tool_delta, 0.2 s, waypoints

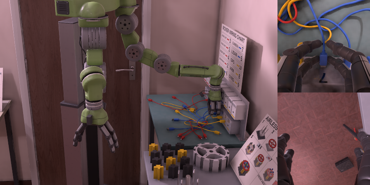R -153 654 1141, 0 100 0, 96 0 -29, 126, tips 18 -74 147, 18 74 147, -18 74 147, -18 -74 147. L 449 868 1891, 2 100 0, -8 0 100, 7, tips 18 12 147, 18 -12 147, -18 -14 148, -18 14 148. Base. Camera 918, 0 37 93, 100 -1 0

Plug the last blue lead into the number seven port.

R500500500 L496500501500500500501t500500500i500500500m500507497r500493497 B500500500
